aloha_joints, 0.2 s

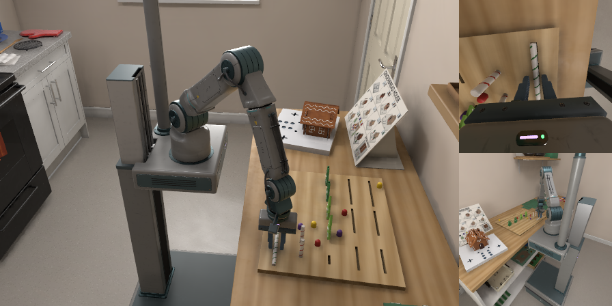R joints 44 42 -2 113 4 25 45, 385 -331 35, 0 0 -100, -100 6 0, 24. Torso joints 602. Base. Camera 359 -1272 984, -10 83 -55, 99 11 -1
[0.762, 0.733, -0.040, 1.975, 0.066, 0.435, 0.778, 0.22, 0.602, 0.000, 0.000, 0.000]

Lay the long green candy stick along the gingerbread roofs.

[0.763, 0.738, -0.040, 1.974, 0.067, 0.431, 0.777, 0.22, 0.602, 0.000, 0.000, 0.000]
